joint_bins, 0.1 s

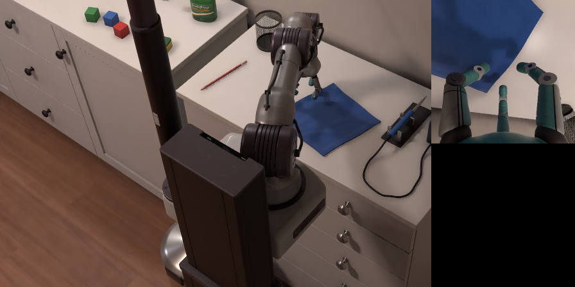R joints -28 81 44 55 -46, 501 241 43, 0 0 -100, 26 96 0, 48, tips 0 -31 123, 26 15 123, -26 15 123. Torso joints 705. Camera -641 -632 1443, 45 50 -74, 66 -75 -11

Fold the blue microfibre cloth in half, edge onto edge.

128 130 126 128 128 103 128 128 128 128 128 128 128 128 128 128
